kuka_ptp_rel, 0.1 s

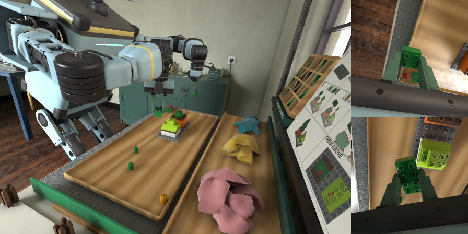R joints 105 21 -80 110 80 -99 -27, 426 -44 121, 0 0 -100, 92 40 0, 31. L joints 123 57 -98 110 90 -85 56, 482 287 132, 0 0 -100, 4 -100 0, 31. Torso joints 387. Base. Camera 721 -639 373, -32 86 -39, 93 37 7

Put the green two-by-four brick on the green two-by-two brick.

R: PTP_REL {A1 -0.07, A2 -2.80, A3 0.09, A4 -3.28, A5 -0.48, A6 0.13, A7 2.36}
R: GRIP(0.1)
L: PTP_REL {A1 0.02, A2 -0.03, A3 0.00, A4 0.02, A5 0.00, A6 -0.02, A7 0.05}
L: GRIP(0.6)
